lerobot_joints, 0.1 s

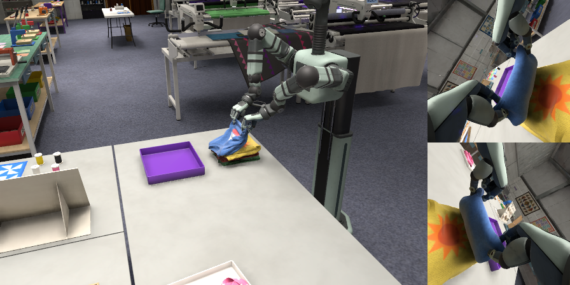R joints 131 -6 18 129 3 55 -21, 480 -56 158, 38 1 -92, 80 49 34, 0, tips 14 32 103, 16 48 104, 6 38 53, -9 36 47. L joints 110 29 49 129 31 59 -41, 480 73 159, 38 1 -93, -84 43 -34, 0, tips 10 -31 103, 14 -49 105, 6 -37 53, -8 -36 47. Torso joints 778. Base. Camera 1155 1560 893, -29 -85 -44, -94 34 -3
{"right_j1.pos": 130.8, "right_j2.pos": -6.1, "right_j3.pos": 18.0, "right_j4.pos": 128.6, "right_j5.pos": 2.6, "right_j6.pos": 54.9, "right_j7.pos": -20.9, "right_grip.pos": 0, "right_thumb_x.pos": 14.2, "right_thumb_y.pos": 31.8, "right_thumb_z.pos": 103.2, "right_index_x.pos": 15.7, "right_index_y.pos": 48.0, "right_index_z.pos": 104.4, "right_middle_x.pos": 5.7, "right_middle_y.pos": 37.8, "right_middle_z.pos": 52.9, "right_ring_x.pos": -8.8, "right_ring_y.pos": 36.2, "right_ring_z.pos": 47.0, "left_j1.pos": 110.0, "left_j2.pos": 29.3, "left_j3.pos": 49.4, "left_j4.pos": 129.4, "left_j5.pos": 30.6, "left_j6.pos": 58.9, "left_j7.pos": -41.3, "left_grip.pos": 0, "left_thumb_x.pos": 10.3, "left_thumb_y.pos": -31.2, "left_thumb_z.pos": 103.1, "left_index_x.pos": 13.6, "left_index_y.pos": -48.9, "left_index_z.pos": 104.8, "left_middle_x.pos": 5.8, "left_middle_y.pos": -37.3, "left_middle_z.pos": 52.9, "left_ring_x.pos": -8.4, "left_ring_y.pos": -36.4, "left_ring_z.pos": 46.6, "t1.pos": 778.0, "forward.pos": 0.0, "left.pos": 0.0, "turn_left.pos": 0.0}

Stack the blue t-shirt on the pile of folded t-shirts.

{"right_j1.pos": 128.2, "right_j2.pos": -6.8, "right_j3.pos": 17.1, "right_j4.pos": 129.7, "right_j5.pos": 1.0, "right_j6.pos": 59.4, "right_j7.pos": -22.8, "right_grip.pos": 0, "right_thumb_x.pos": 14.8, "right_thumb_y.pos": 44.7, "right_thumb_z.pos": 98.2, "right_index_x.pos": 16.1, "right_index_y.pos": 34.7, "right_index_z.pos": 99.1, "right_middle_x.pos": 5.7, "right_middle_y.pos": 37.3, "right_middle_z.pos": 53.3, "right_ring_x.pos": -8.8, "right_ring_y.pos": 35.7, "right_ring_z.pos": 47.1, "left_j1.pos": 108.5, "left_j2.pos": 29.2, "left_j3.pos": 46.1, "left_j4.pos": 130.5, "left_j5.pos": 22.8, "left_j6.pos": 62.7, "left_j7.pos": -48.0, "left_grip.pos": 0, "left_thumb_x.pos": 14.2, "left_thumb_y.pos": -44.3, "left_thumb_z.pos": 98.2, "left_index_x.pos": 15.6, "left_index_y.pos": -34.2, "left_index_z.pos": 98.8, "left_middle_x.pos": 5.7, "left_middle_y.pos": -36.9, "left_middle_z.pos": 53.4, "left_ring_x.pos": -8.4, "left_ring_y.pos": -35.7, "left_ring_z.pos": 47.0, "t1.pos": 777.7, "forward.pos": 0.0, "left.pos": 0.1, "turn_left.pos": 0.0}
